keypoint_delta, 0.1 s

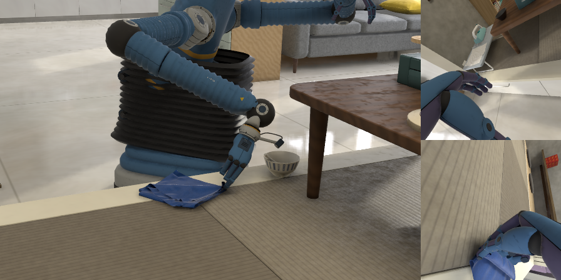R 67 723 1734, -42 90 13, -20 5 -98, 0, tips 17 35 144, 15 50 143, 7 35 73, -9 33 64. L 551 322 2447, 0 100 0, -94 0 33, 116, tips 15 27 139, 23 -111 142, 6 -111 142, -10 -112 137. Camera 749, 1 32 95, 100 -2 0

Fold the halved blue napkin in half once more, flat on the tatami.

R500501500501500505499501497t498490501i500508499m500500502r500498506 L500500500
